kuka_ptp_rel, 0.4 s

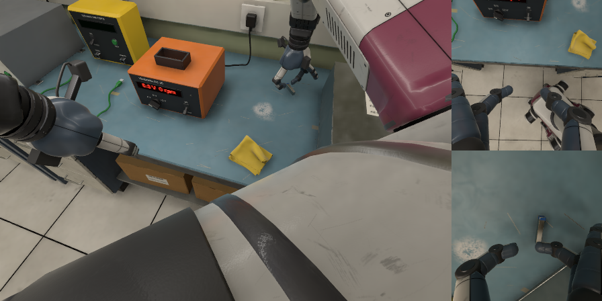R joints 113 7 -38 71 -138 50 -141, 572 -506 37, 0 -5 -100, 2 -100 5, 24, tips 0 -22 129, 23 100 131, 0 20 130, -23 102 129. L joints 111 39 81 133 82 65 -39, 427 46 192, 30 -32 -90, -72 -69 1, 45, tips 0 32 145, 23 -103 129, 0 -31 147, -23 -100 131. Torso joints 233. Camera 125 -33 505, 52 -26 -82, -45 -89 0

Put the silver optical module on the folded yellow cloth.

R: PTP_REL {A1 -4.09, A2 3.03, A3 -0.57, A4 -6.99, A5 0.03, A6 1.99, A7 1.91}
R: GRIP(24.8)
L: GRIP(45.2)
